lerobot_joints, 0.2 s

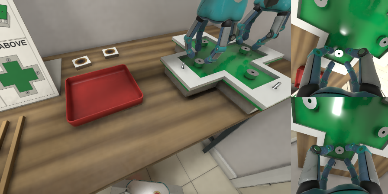R joints 72 51 -74 82 -94 80 -137, 528 -261 83, 0 1 -100, 100 4 0, 41, tips 0 -27 123, 28 0 123, 0 27 123, -27 0 123. L joints 87 -3 -76 52 -97 83 -7, 446 -111 84, 0 0 -100, 20 -98 0, 41, tips 0 27 123, 28 0 123, 0 -28 123, -28 0 123. Torso joints 472. Base. Head 5 49. Camera 154 7 241, 65 6 -76, 9 -100 0
{"right_j1.pos": 71.9, "right_j2.pos": 50.9, "right_j3.pos": -74.1, "right_j4.pos": 82.2, "right_j5.pos": -94.1, "right_j6.pos": 79.6, "right_j7.pos": -136.6, "right_grip.pos": 33, "right_thumb_x.pos": 0.0, "right_thumb_y.pos": -27.4, "right_thumb_z.pos": 122.8, "right_index_x.pos": 27.7, "right_index_y.pos": 0.0, "right_index_z.pos": 123.0, "right_middle_x.pos": 0.0, "right_middle_y.pos": 27.1, "right_middle_z.pos": 123.3, "right_ring_x.pos": -27.5, "right_ring_y.pos": 0.0, "right_ring_z.pos": 123.2, "left_j1.pos": 87.2, "left_j2.pos": -3.0, "left_j3.pos": -76.5, "left_j4.pos": 52.2, "left_j5.pos": -96.5, "left_j6.pos": 83.2, "left_j7.pos": -7.0, "left_grip.pos": 33, "left_thumb_x.pos": 0.0, "left_thumb_y.pos": 27.2, "left_thumb_z.pos": 122.9, "left_index_x.pos": 27.9, "left_index_y.pos": 0.0, "left_index_z.pos": 123.3, "left_middle_x.pos": 0.0, "left_middle_y.pos": -27.6, "left_middle_z.pos": 123.2, "left_ring_x.pos": -27.6, "left_ring_y.pos": 0.0, "left_ring_z.pos": 123.2, "t1.pos": 471.6, "forward.pos": 0.0, "left.pos": 0.0, "turn_left.pos": 0.0, "pan.pos": 5.3, "tilt.pos": 49.4}

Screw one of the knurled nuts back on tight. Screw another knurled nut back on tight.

{"right_j1.pos": 70.9, "right_j2.pos": 50.2, "right_j3.pos": -74.6, "right_j4.pos": 81.4, "right_j5.pos": -94.9, "right_j6.pos": 78.5, "right_j7.pos": -136.9, "right_grip.pos": 33, "right_thumb_x.pos": 0.0, "right_thumb_y.pos": -27.6, "right_thumb_z.pos": 122.9, "right_index_x.pos": 28.0, "right_index_y.pos": 0.0, "right_index_z.pos": 123.1, "right_middle_x.pos": 0.0, "right_middle_y.pos": 27.5, "right_middle_z.pos": 123.4, "right_ring_x.pos": -27.2, "right_ring_y.pos": 0.0, "right_ring_z.pos": 123.3, "left_j1.pos": 86.0, "left_j2.pos": -3.5, "left_j3.pos": -77.3, "left_j4.pos": 51.7, "left_j5.pos": -97.2, "left_j6.pos": 82.1, "left_j7.pos": -7.1, "left_grip.pos": 33, "left_thumb_x.pos": 0.0, "left_thumb_y.pos": 27.4, "left_thumb_z.pos": 123.0, "left_index_x.pos": 27.4, "left_index_y.pos": 0.0, "left_index_z.pos": 123.0, "left_middle_x.pos": 0.0, "left_middle_y.pos": -27.7, "left_middle_z.pos": 122.8, "left_ring_x.pos": -27.6, "left_ring_y.pos": 0.0, "left_ring_z.pos": 122.8, "t1.pos": 471.6, "forward.pos": 0.0, "left.pos": 0.0, "turn_left.pos": 0.0, "pan.pos": 5.3, "tilt.pos": 49.4}
